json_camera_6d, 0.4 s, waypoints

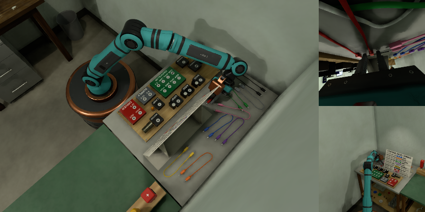R 286 -36 1117, -52 75 40, 67 65 -36, 27. Camera 1019, -7 -43 -90
{"arm": {"position": [0.286, -0.036, 1.117], "rotation": [0.534, -0.082, 0.841, 0.666, 0.654, -0.359], "gripper": 0.027}}

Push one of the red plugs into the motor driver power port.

{"arm": {"position": [0.286, -0.034, 1.122], "rotation": [0.534, -0.082, 0.841, 0.666, 0.654, -0.359], "gripper": 0.027}}
